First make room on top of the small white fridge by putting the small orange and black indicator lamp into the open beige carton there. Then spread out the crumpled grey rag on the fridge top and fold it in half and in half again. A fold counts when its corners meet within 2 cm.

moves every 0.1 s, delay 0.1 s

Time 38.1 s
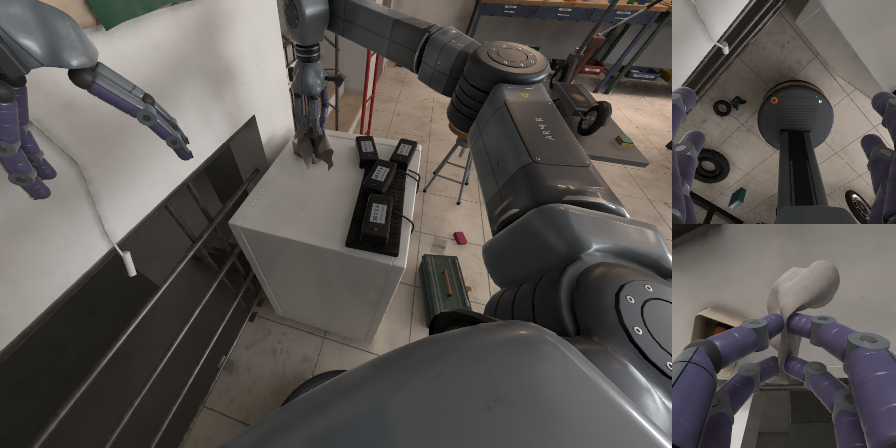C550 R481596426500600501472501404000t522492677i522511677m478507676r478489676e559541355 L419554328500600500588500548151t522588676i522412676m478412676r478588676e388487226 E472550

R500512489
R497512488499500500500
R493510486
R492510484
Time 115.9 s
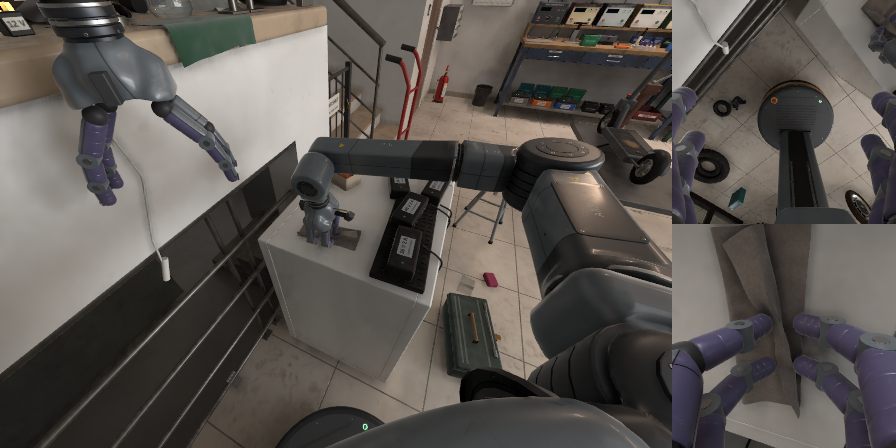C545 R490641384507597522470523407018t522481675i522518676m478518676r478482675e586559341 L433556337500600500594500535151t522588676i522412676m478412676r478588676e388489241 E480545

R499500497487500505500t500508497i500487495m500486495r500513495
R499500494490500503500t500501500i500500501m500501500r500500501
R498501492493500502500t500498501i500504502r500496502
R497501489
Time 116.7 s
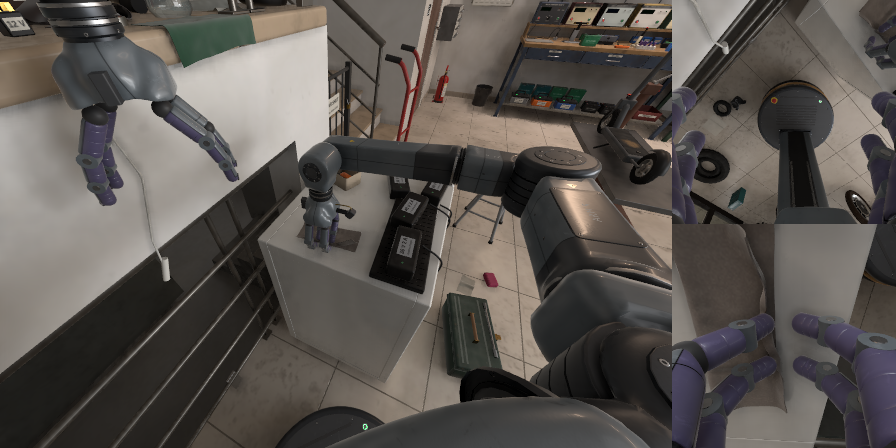C545 R488641376500600500469500405015t522483676i522517676m478518676r478483676e587562340 L433556337500600500594500535151t522588676i522412676m478412676r478588676e387489241 E480545

R497489492
R498488495
R499488497
R500488498e499493501
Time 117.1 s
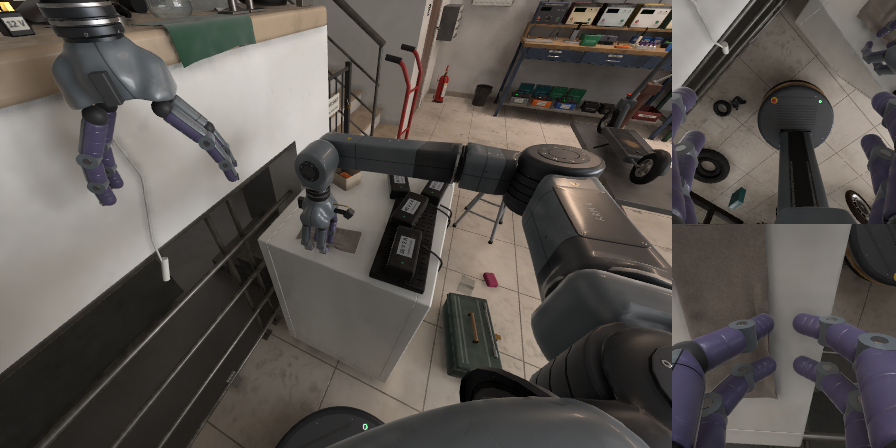C545 R487637373499600500469500405015t522483676i522517676m478518676r478483676e588561340 L433556337500600500594500535151t522588676i522412676m478412676r478588676e388489241 E480545

R500488499
R500487499
R499486499
R499487499
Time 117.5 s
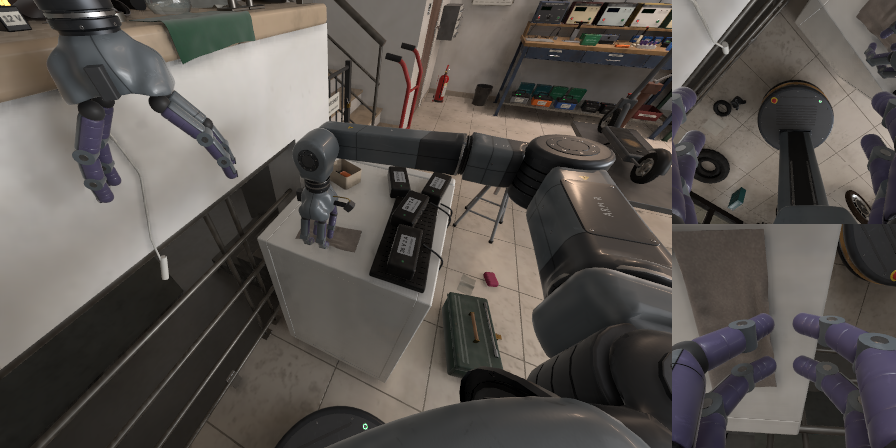C545 R487630372499600500469500405015t522483676i522518676m478518676r478483676e588557340 L433554337500600500594500535151t522588676i522412676m478412676r478588676e388489240 E480545

R499487499
R499492499
hold
R500500500
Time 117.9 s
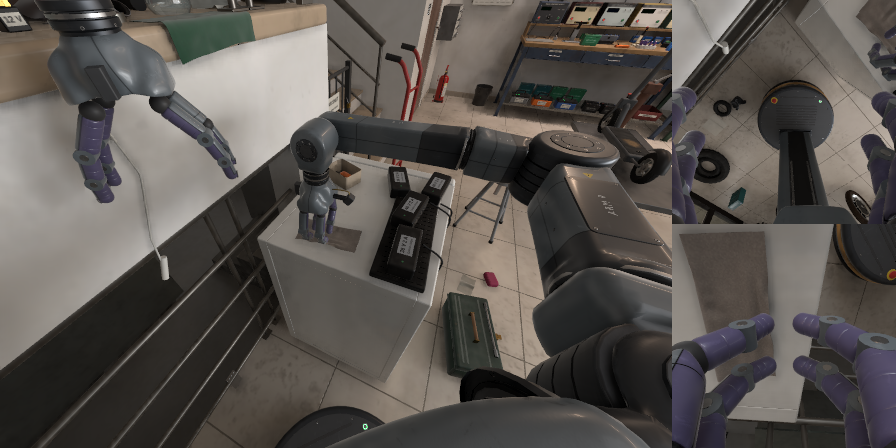C545 R486626372499600500469500405015t522483676i522518676m478518676r478483676e588555340 L433555337500600500594500535151t522588676i522412676m478412676r478588676e388489241 E480545

hold
hold
hold
R500500499500497500500t500492500i500508500m500508500r500492500
R500501499500493500500t500483500i500516500m500516500r500483500
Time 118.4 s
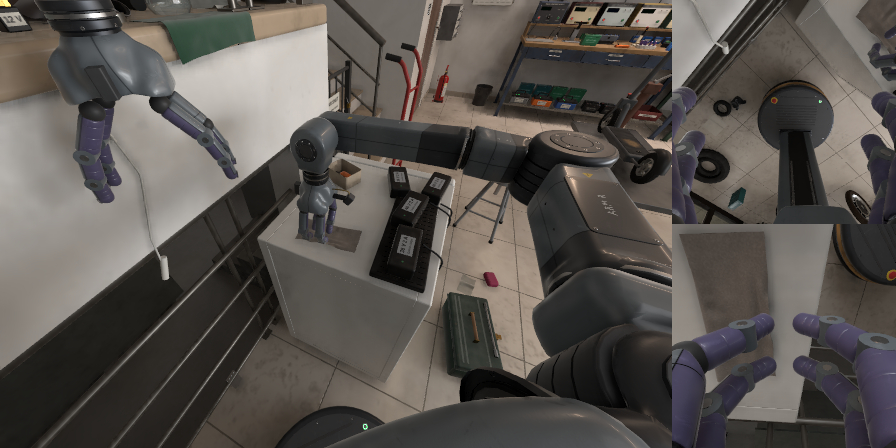C545 R486626372500600500470500405016t522483676i522518676m478518676r478482676e588555340 L433555337500600500594500535151t522588676i522412676m478412676r478588676e388489241 E480545

R500502499500489500500t500477500i500523500m500523500r500477500
R500502498500486500500t500475500i500526500m500526500r500474500
R500503497500485500500t500474500i500527500m500527500r500473500
R500503497500484500500t500474500i500528500m500528500r500472500
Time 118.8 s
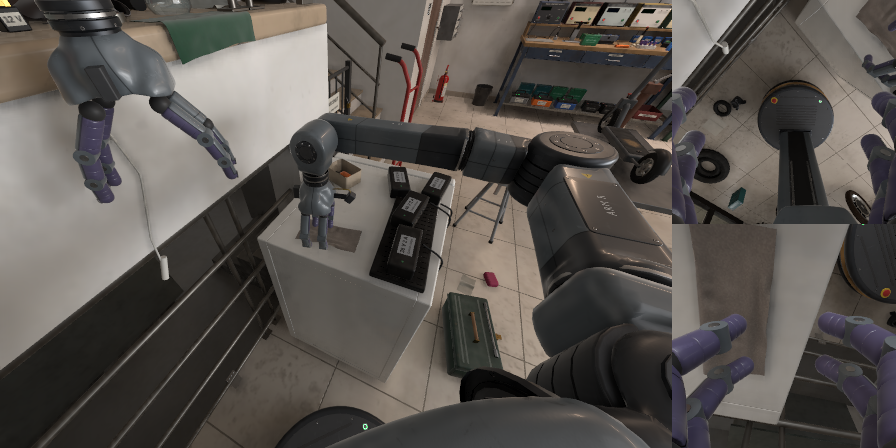C545 R486626371500600500488500401071t522454676i522544676m478544676r478456676e588556340 L433555337500600500594500535151t522588676i522412676m478412676r478588676e388489240 E480545

R500503498500483500500t500478499i500524499m500524499r500476499
R500503498500482500500i500515499m500515499
R499504497500482500500
R499504497500483500500m500502500r500498500
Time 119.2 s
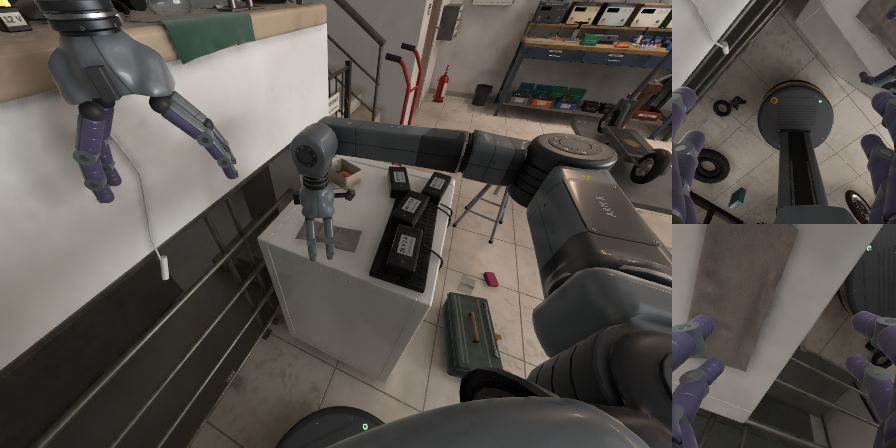C545 R486628370500600500515500401123t522429676i522571676m478571676r478429676e588556340 L433555337500600500594500535151t522588676i522412676m478412676r478588676e388489241 E480545

R500504498500484500500
R501504498500483500500e500498500
R500505497500483500500
R500504497500483500500
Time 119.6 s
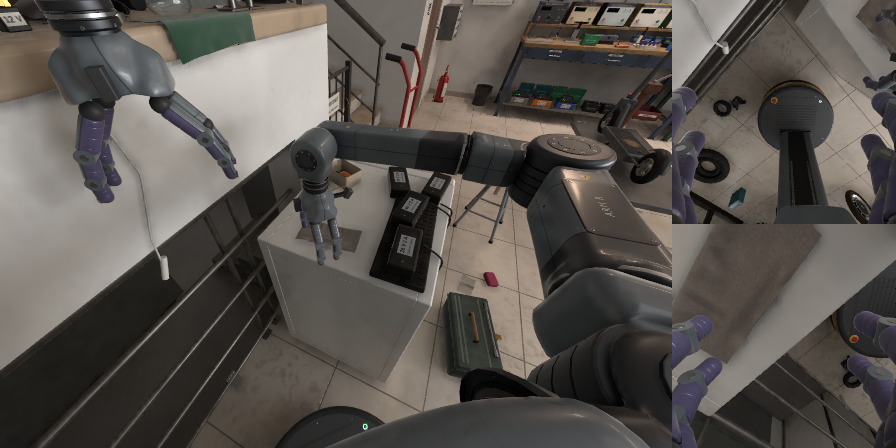C545 R486630369500600500541500409125t522428675i522572676m478572676r478428676e588557340 L433555337500600500594500535151t522588676i522412676m478412676r478588676e388489241 E480545

R500504497500483500500
R499504498500483500500
R499506498500483500500
R500506498500483500500
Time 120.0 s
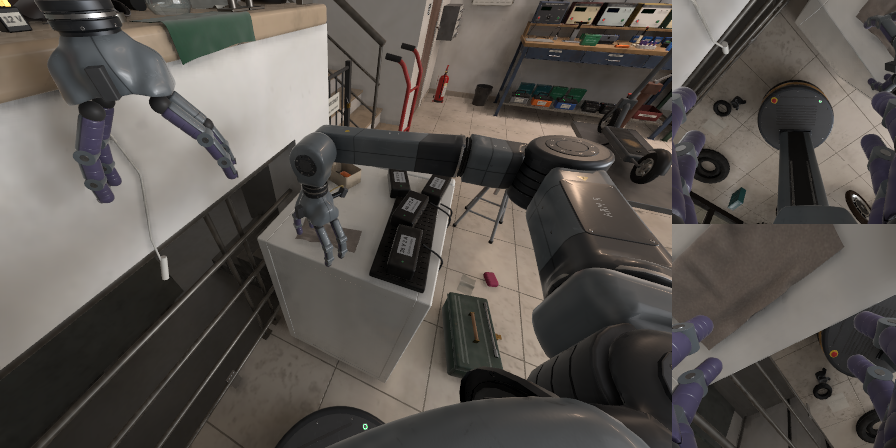C545 R486632368500600500564500423125t522428675i522572676m478572676r478428676e588557340 L433555337500600500594500535151t522588676i522412676m478412676r478588676e388489241 E480545

R500506497500483500500
R500506498500483500500
R499506498500483500500
R499507498500484500500
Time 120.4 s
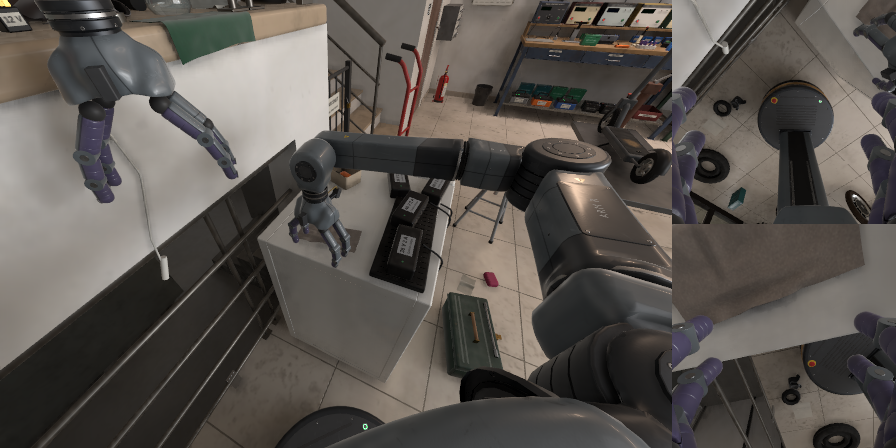C545 R486635367500600499582499443125t522428675i522572676m478572676r478428676e588558340 L433555337500600500594500535151t522588676i522412676m478412676r478588676e388489241 E480545

R499507498500484500500
R500506498500486500500
R501505498500489500500e500498500
R501504499500492501500
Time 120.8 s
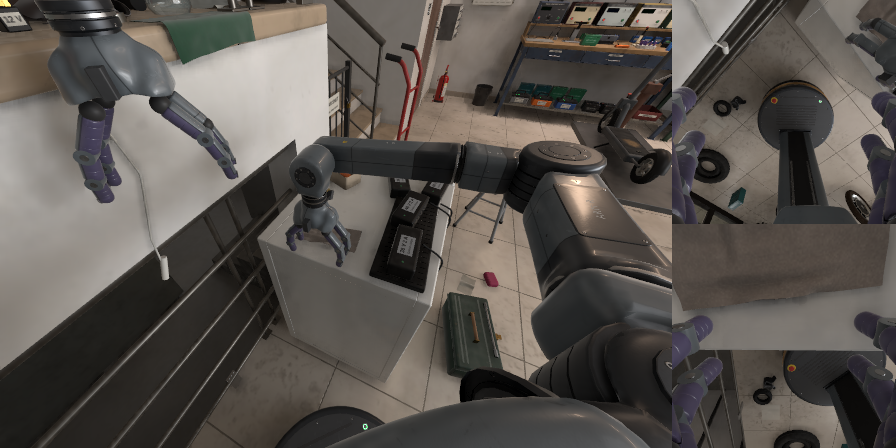C545 R486638366501600499593499464125t522428675i522572676m478572676r478428676e587559340 L433555337500600500594500535151t522588676i522412676m478412676r478588676e388489240 E480545

R500502500500496501500
hold
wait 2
R500501500
R499502499
